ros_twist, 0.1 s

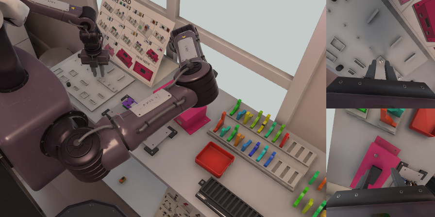R 576 -101 121, 0 -1 -100, -88 -48 0, 54. L 464 306 48, 0 0 -100, 65 -76 0, 23. Base. Camera -73 -594 1038, 46 44 -77, 69 -73 0

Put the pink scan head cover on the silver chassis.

right_twist: {linear: {x: 0.026, y: 0.108, z: -0.052}, angular: {x: 0.00, y: -0.02, z: -1.45}}
right_gripper: {position: 0.054}
left_twist: {linear: {x: 0.000, y: 0.000, z: 0.000}, angular: {x: 0.00, y: 0.00, z: 0.00}}
left_gripper: {position: 0.023}
cmd_vel: {linear: {x: 0.000, y: 0.000}, angular: {z: 0.00}}
